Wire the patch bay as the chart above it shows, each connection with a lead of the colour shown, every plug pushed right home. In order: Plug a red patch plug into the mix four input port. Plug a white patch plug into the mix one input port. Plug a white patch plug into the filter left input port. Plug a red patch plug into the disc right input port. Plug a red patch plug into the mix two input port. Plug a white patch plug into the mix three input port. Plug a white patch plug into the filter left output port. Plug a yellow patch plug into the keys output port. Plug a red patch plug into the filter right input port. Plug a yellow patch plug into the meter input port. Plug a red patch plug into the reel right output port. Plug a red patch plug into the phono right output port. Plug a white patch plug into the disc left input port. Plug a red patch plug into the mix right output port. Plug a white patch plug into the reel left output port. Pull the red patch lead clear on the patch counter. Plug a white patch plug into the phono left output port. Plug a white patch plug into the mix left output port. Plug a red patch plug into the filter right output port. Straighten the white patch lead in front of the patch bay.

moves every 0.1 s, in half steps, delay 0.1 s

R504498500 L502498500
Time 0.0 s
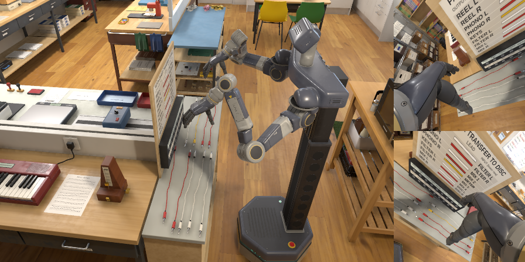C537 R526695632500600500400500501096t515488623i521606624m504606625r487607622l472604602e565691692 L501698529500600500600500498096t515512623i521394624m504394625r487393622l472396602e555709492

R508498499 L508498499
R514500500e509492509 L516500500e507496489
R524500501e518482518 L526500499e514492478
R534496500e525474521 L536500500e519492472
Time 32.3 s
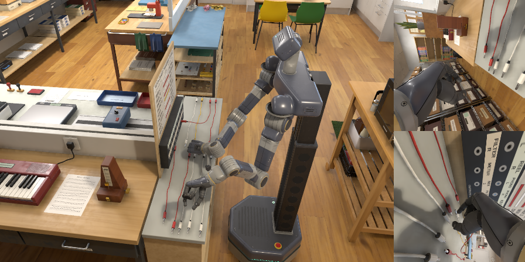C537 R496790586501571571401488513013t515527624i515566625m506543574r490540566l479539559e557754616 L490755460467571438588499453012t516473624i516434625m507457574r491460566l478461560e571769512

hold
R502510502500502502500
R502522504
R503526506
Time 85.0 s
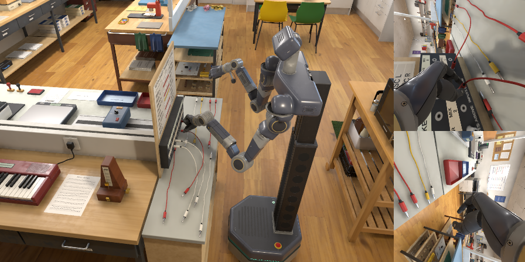C537 R530754740486571569402500479012t515528625i515566625m506543574r490540566l479539560e601768674 L482776617435576503495500400001t512465624i516443626m507455563r490457556l478458551e557768537

L501500496500506504500t500503500i500497500
L503502496501508506500t500504500i499495500m500500501
L505502493501510508500t502503500m500500502r500501502l500501501
L503500494503510510500m500501507r500502506l501502505
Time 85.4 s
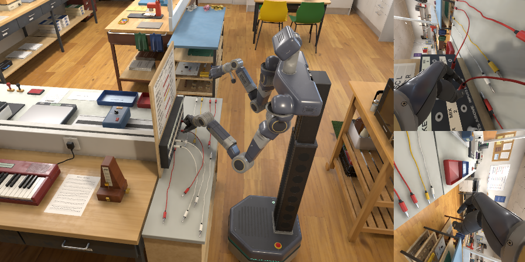C537 R530754740486571569402500479012t515528625i515566625m506543574r490540566l479539560e601768674 L482776617433574506491500400007t511469624i516439626m507455563r490457556l478458551e558768537

L503500496503508508500t503493500i501506500m499501511r500502510l501503509
Lt502494500i501506500
L500500498t502494500i501507500
Lt501498499i500503499
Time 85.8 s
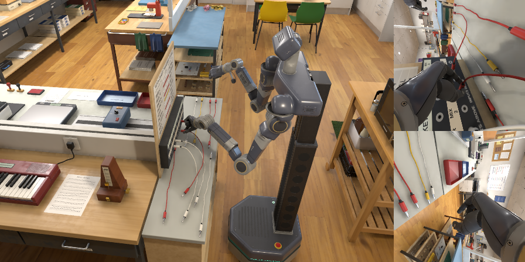C537 R530754740486571569402500479012t515528625i515566625m506543574r490540566l479539560e601768674 L482776617430571510486501401003t514466625i516440626m506457573r490459565l479461559e560769535

Lt502486495i503515494m500500498r500500498l500499498
L502498498t503474490i505526488m500500497r500500497l501500497
L502498498t504468485i506531483r500500497l501500497
L500498498m500500497r500500497l501500497
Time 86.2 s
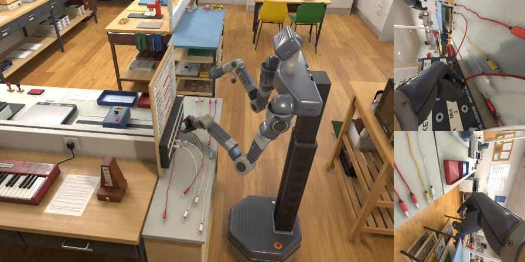C537 R530754740486571569402500479012t515528625i515566625m506543574r490540566l479539560e601768674 L482776617430571510486500401001t515465624i516442625m506456573r490459564l479461558e560769535

L498498498i506531484m500500497r500500497
L496498499m500500497r500500497l500500498
L492500499m500500497r500500497l500500498
L486500498
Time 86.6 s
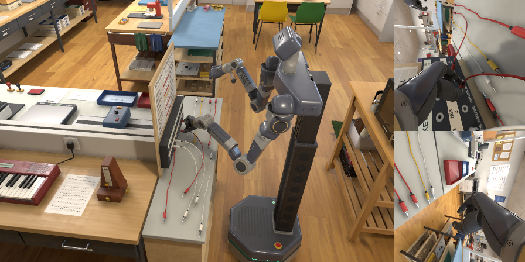C537 R530754740486571569402500479012t515528625i515566625m506543574r490540566l479539560e601768674 L482776617430571510486500401000t515464624i516442626m506456569r490459561l479461555e559769535

L482498498m500500497r500499497l500499498
L480498499
L477500497m500500497
L475500497m500500497r500499499l500499499
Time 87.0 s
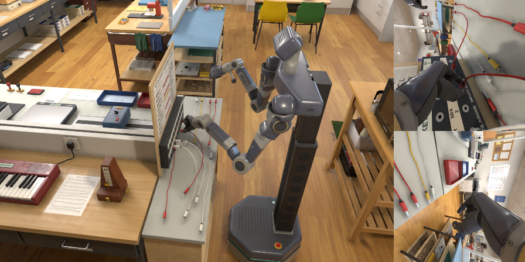C537 R530754740485571569402500479012t515528625i515566625m506543574r490540566l479539560e601768674 L480776617431571511485500401000t516464624i517442626m506456566r490459558l479460552e557768536

L471500498
L473500497500498504500
L481498496t502478491i504523490m500499500
Lt501493498i501507498m500500501
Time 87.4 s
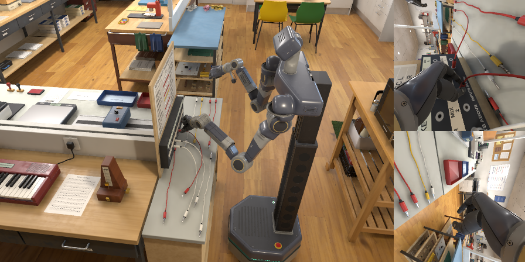C537 R530754740486571569402500479012t515528625i515566625m506543574r490540566l479539560e601768674 L477776618430571511485500401000t516464624i517443625m506456563r490458557l478459551e555767536

L487498496500498502500t500501500i501499500
L491498495t500502500i501498500
L497500494t499503500i500497500
Lt499504500i499496500r500500501l500500501
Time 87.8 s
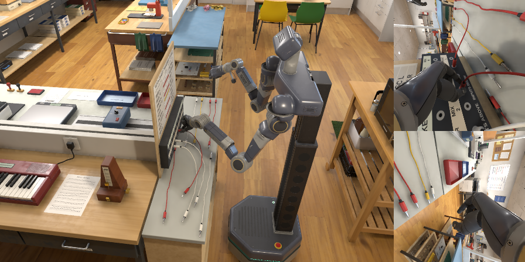C537 R530754740486571569402500479012t515528625i515566625m506543574r490540566l479539560e601768674 L476775618430570510486500401003t517466624i517440626m506456564r490458557l478459551e555767536

Lt499506500i499494499m500500502r500501504
Li499494499m500501507l500502505
Li499497500l500501503
L508500499i499500500m500500504r500502504
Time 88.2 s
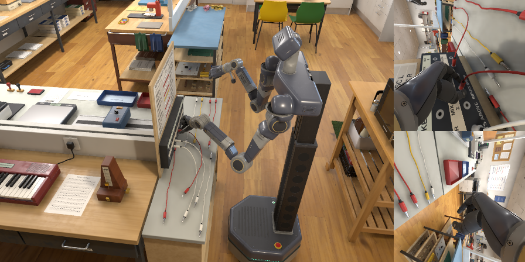C537 R530754740486571569402500479012t515528625i515566625m506543574r490540566l479539560e601768674 L476775617430570510486500401011t516472624i516434625m506456567r490459560l478460553e556767536

L534500496m500499503l501500502
L555500491m500500502r500501503
L543498493m500500502r500500502
L524492495m500500502l500500502
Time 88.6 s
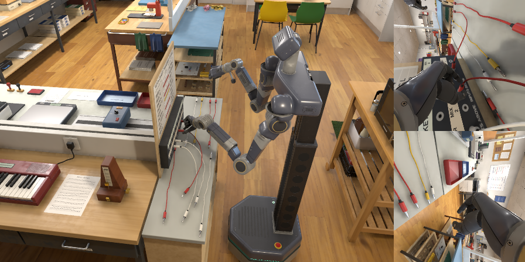C537 R530755740486571569402500479012t515528625i515566625m506543574r490540566l479539560e601768674 L483776616430570510486500401013t516473624i515433625m506456572r491461564l479461557e561769535

L526480495500498500500r500499501
L537468493500492500500l500500502
L554458495500482500500
L560456498500470498500r500500501
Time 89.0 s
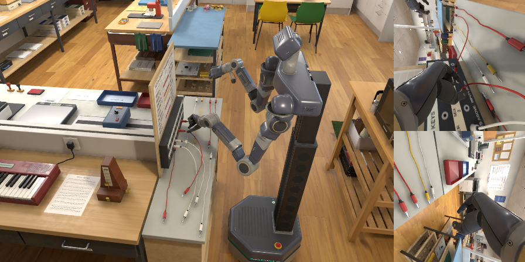C537 R530754740486571569402500479012t515528625i515566625m506543574r490540566l479539560e601768674 L489772615429570508489500401013t516473624i515433625m506457574r491460565l479461559e564771535

L553468501500464498500
L537482503500462500500
L527490503500462500500
L523492503500462500500
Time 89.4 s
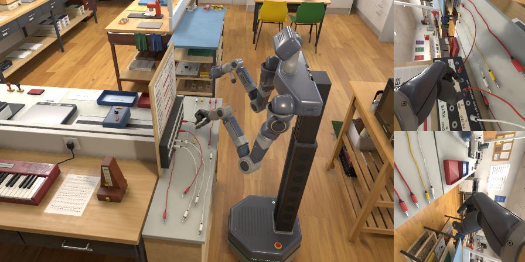C537 R530754740486571569402500479012t515528625i515566625m506543574r490540566l479539560e601768674 L500765615430571491514500401013t516473624i515433625m506457574r491460566l479461559e566772539

L521496503500462500500
L519500504500462500500
L519500504500462500500
L521502503500462500500
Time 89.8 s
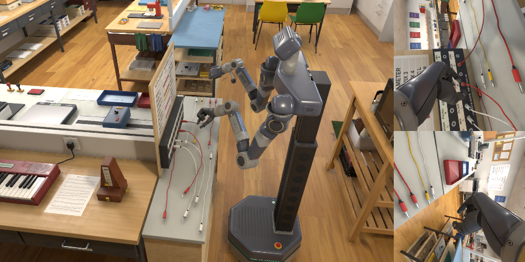C537 R530754740486571569402500479012t515528625i515566625m506543574r490540566l479539560e601768674 L504764616436571471541500409013t516473624i515433625m506457574r491460566l479461559e564770545

L521504503500462500500
L519506504500462500500
L518510502500462500500
L518512502500462500500
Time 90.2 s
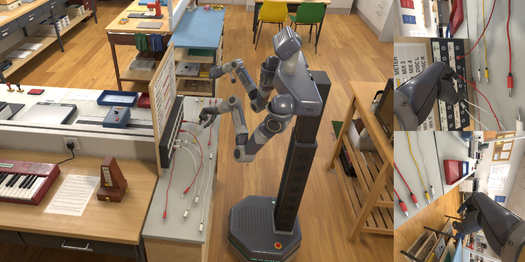C537 R530754740486571569402500479012t515528625i515566625m506543574r490540566l479539560e601768674 L508765616447571454566501425013t516473624i515433625m506457574r491460566l479461559e561767554

L518516502500462500500
L516520502500462500500
L516528502500462502500
L519536504500464504500
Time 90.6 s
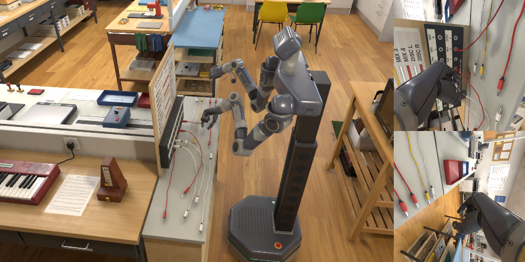C537 R530754740486571569402500479012t515528625i515566625m506543574r490540566l479539560e601768674 L513769617462571440585501447013t516473624i515433625m506457574r491460566l479461559e560764563

L518548502503464506500
L518558500503466510500
L514560498503472512500
L512556499503478510500
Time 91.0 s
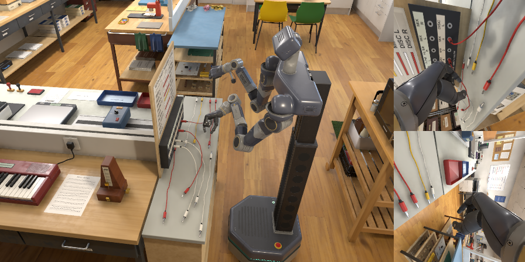C537 R530754740486571569402500479012t515528625i515566625m506543574r490540566l479539560e601768674 L517780617477570433596506472013t516473624i515433625m506457574r491460566l479461559e562762569

L510544497503486508500
L506528497503492506500
L502514498
hold
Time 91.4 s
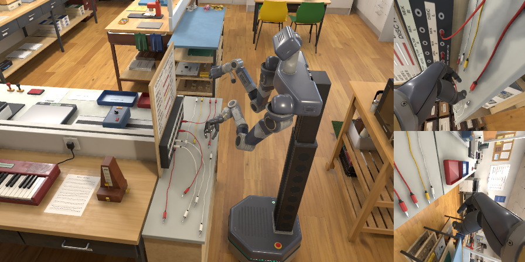C537 R530754740486571569402500479012t515528625i515566625m506543574r490540566l479539560e601768674 L519790617480570431598512484013t516473624i515433625m506457574r491460566l479461559e565762570

hold
L502500498
L504510498500498500500t500499500i501502500
L503520496t500493498i501507498m500500499r499500498l500500499
L501526496502498500500t500499500i500502500m500500501r499500500l500501500
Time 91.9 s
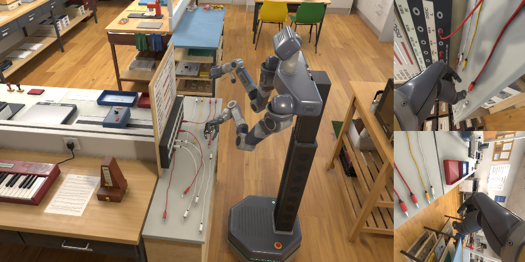C537 R530754740486571569402500479012t515528625i515566625m506543574r490540566l479539560e601768674 L519791617481570431598512485012t516473624i515434625m506457574r491460566l479461559e565762571

L501530496t500493499i500507499m500500499r500500498l500500499
L501528496t501488497i502511497m500500497r500500497l501500497
L502522498t500500501i500501500m500500501r500500501l501500500
L502514498500498500500t499507502i499493502r500500502l500500502
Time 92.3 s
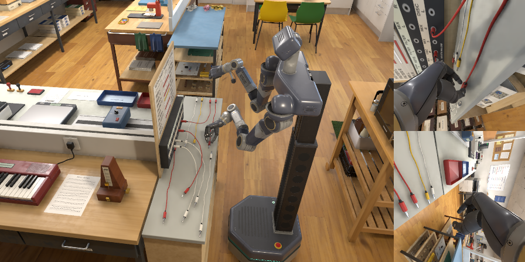C537 R530754740486571569402500479012t515528625i515566625m506543574r490540566l479539560e601768674 L519797617482571432598512486000t516465623i516442624m506457572r490460564l479461558e566763570

L501514496t500508502i498492502r500500502l500500502
Lt502508502i499495501
Lt503501502i500504500
Lt504499502i501506500
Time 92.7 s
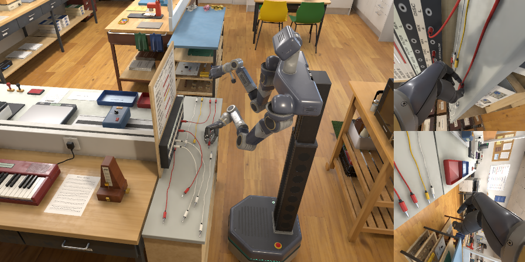C537 R530754740486571569402500479012t515528625i515566625m506543574r490540566l479539560e601768674 L519799617482571431598512487005t511466623i515434626m506457575r490460566l479461559e566762571

L503506492t504498501i501506500
Li500504500
Lt504495498i501508497m500500499
Lt505488496i502515494m500500497r500500497l500500497
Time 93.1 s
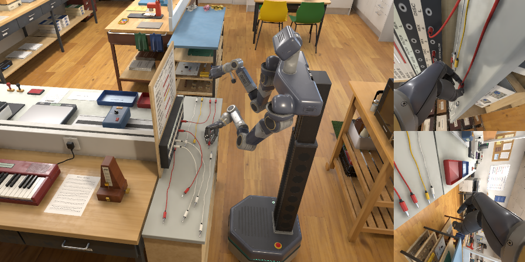C537 R530754740486571569402500479012t515528625i515566625m506543574r490540566l479539560e601768674 L519799617482571432598512487002t511464624i515439626m506457575r490460566l479461559e566763571

Lt506482494i504519492l501500497
Li503518493m500500497r500500497
Lm500500497r500500497l501499498
Lt505484494m500500497l501500498
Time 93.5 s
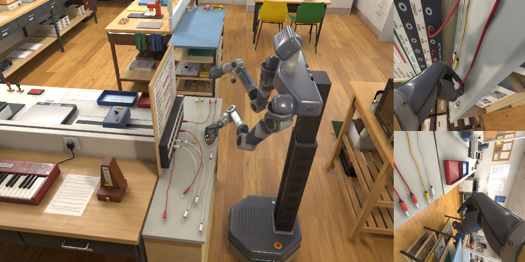C537 R530754740486571569402500479012t515528625i515566625m506543574r490540566l479539560e601768674 L519799617482571431598513487000t512463623i516441625m507457572r490460563l479461557e566763571

Lm500500497r500500497l500500498
Lm500500497r500500497l500500498
hold
L501504496m500500497r500499498l500499498
L502494502499502494500
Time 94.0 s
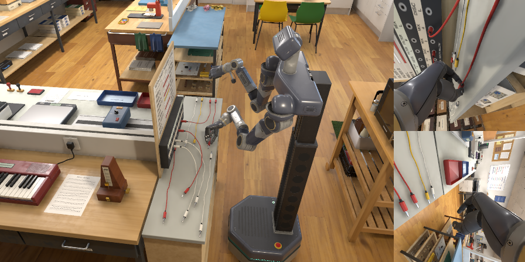C537 R530754740486571569402500479012t515528625i515566625m506543574r490540566l479539560e601768674 L519799617482571431598513487000t511463623i516441625m507456567r490460559l479460553e566763571

L503478512499504488500m500500497r500499498l500499498
L503448524498506484500t504486495i502514495m500499498r500499499
L501426528498510484500t502492498i501509498m500499498l500499499
L498418514499520490500t502493498i501507498r499498499
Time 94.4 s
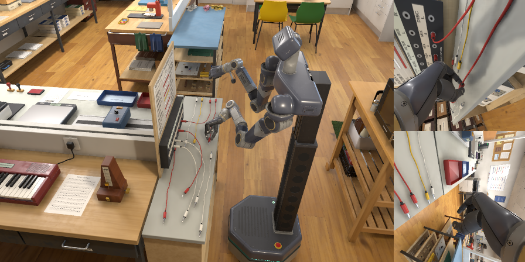C537 R530754740486571569402500479012t515528625i515566625m506543574r490540566l479539560e601768674 L519792621486571431599503483001t513464624i516441625m507456564r490459557l478459551e565761574

L491424495500530496500
L484440484500534500500t501492497i501508497
L479456480500536500500t501492498i501507498
L479466478500538500500
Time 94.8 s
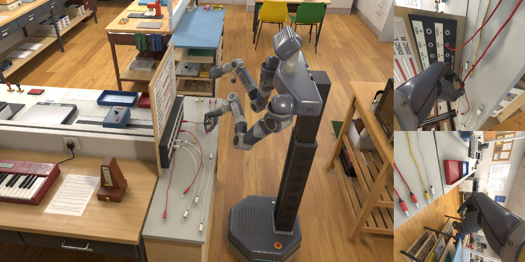C537 R530754740486571569402500479012t515528625i515566625m506543574r490540566l479539560e601768674 L516777621473571436592500462002t513465624i516441625m507455563r490458556l478458551e561761570

L479470478498538500500
L477472479498536502500
L477476477500536502500t500493498
L476480473500538500500e505518445
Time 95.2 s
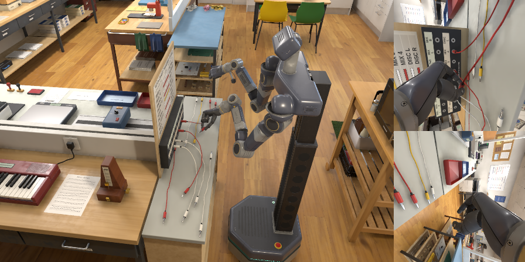C537 R530754740486571569402500479012t515528625i515566625m506543574r490540566l479539560e601768674 L510771617455571445578500437001t513464624i516440625m507455563r490458556l478458551e561766560

L476482473500538500500t500492497i501509497e509518446
L476486471500538500500t501490497i502511497e518518449
L478488469500538500500t501492497i502509497e522518451
L476486467500536500500t501490497i502510497
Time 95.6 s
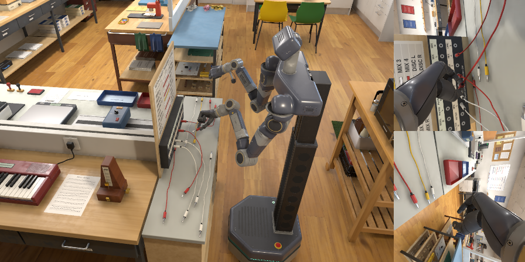C537 R530754740486571569402500479012t515528625i515566625m506543574r490540566l479539560e601768674 L504767611442571461556500417001t512464624i516441626m507455563r490458556l478458551e563770548

L474488467500536500500t502488496i502512496
L473490465502538502500t502486495i502513495
L473494463502538502500t502484494i502515494
L473496465500538500500t502483494i502517493
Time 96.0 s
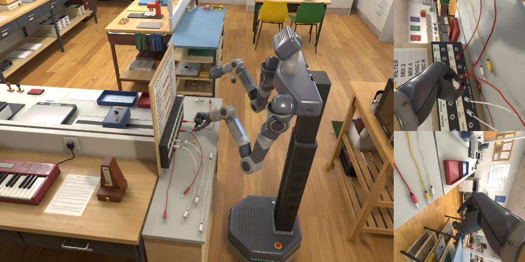C537 R530754740486571569402500479012t515528625i515566625m506543574r490540566l479539560e601768674 L497765605433571479531501405001t512464623i517441625m507455563r490458556l478458551e569773539

L474500469500538500500
L474506473500538500500t503483494
L475516481500536500500
L481532496500530502500
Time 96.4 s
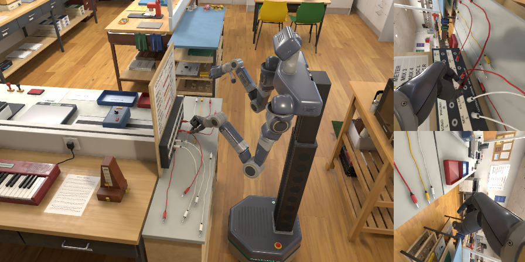C537 R530754740486571569402500479012t515528625i515566625m506543574r490540566l479539560e601768674 L491766600430571499503501400000t511464623i516441625m507455563r490458556l478458551e571773534

L487546512500524502500t503488496i502511496
L492544517500516500500t502493498i501506498
L492532513
L493518507500502500500t502493498
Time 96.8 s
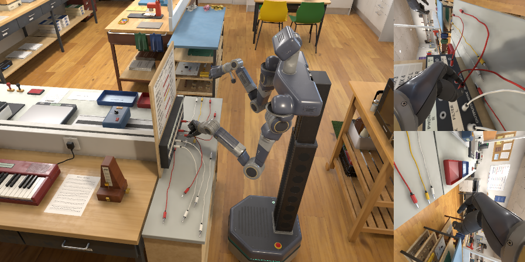C537 R530754740486571569402500479012t515528625i515566625m506543574r490540566l479539560e601768674 L488775603430571509487501401001t511464623i516441625m507455563r490458556l478458551e571773532

L496506500500502500500
L498500498
hold
hold
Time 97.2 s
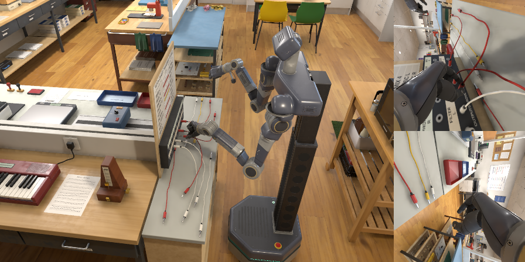C537 R530754740486571569402500479012t515528625i515566625m506543574r490540566l479539560e601768674 L486776604430571510486500401001t512464624i516440625m507455563r490458556l478458551e571773532

hold
L500498500500496500500
L498496502500488498500
L496494502500486496500
L496496502500492498500
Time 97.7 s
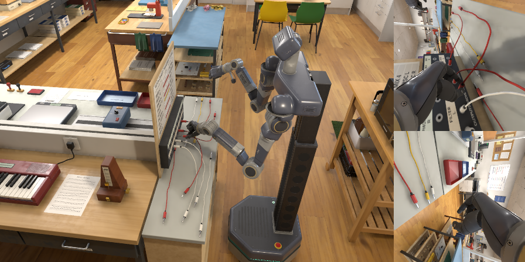C537 R530754740486571569402500479012t515528625i515566625m506543574r490540566l479539560e601768674 L486776604430571507490500400001t512464624i516440625m507455563r490458556l478458551e570773533

L496498500
L498498498
L498498498
L496498499
